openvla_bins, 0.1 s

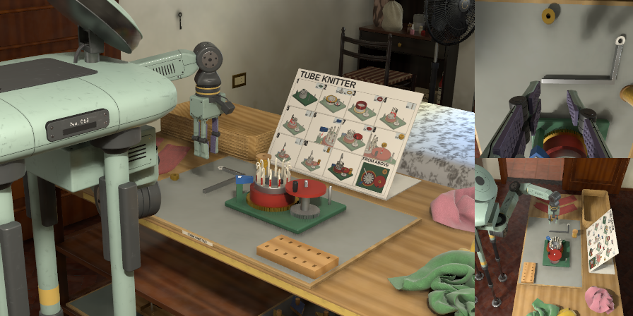R -78 -25 1909, -1 94 34, 66 -25 71, 36. Base. Camera 763, 1 -94 -34

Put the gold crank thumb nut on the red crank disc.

112 132 142 129 118 124 76 128 128 128
